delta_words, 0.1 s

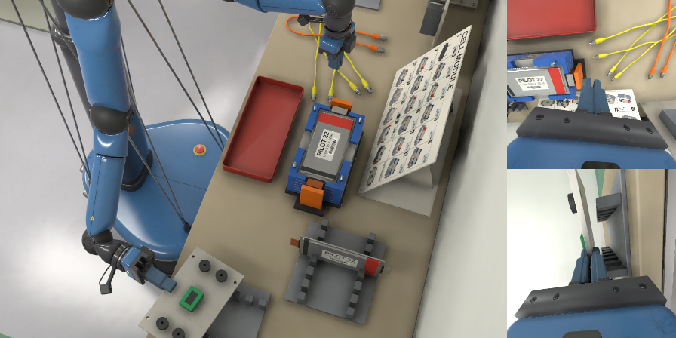R -221 1610 576, 84 -2 -55, 2 100 0, 8. L 188 1479 1131, 4 100 -3, 55 0 83, 4. Base. Camera 1677, -1 87 48, 100 2 0

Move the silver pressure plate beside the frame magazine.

R left 1 away 1 tipnear 1 tipright 1 close 7 L away 1 open 3 B500500500
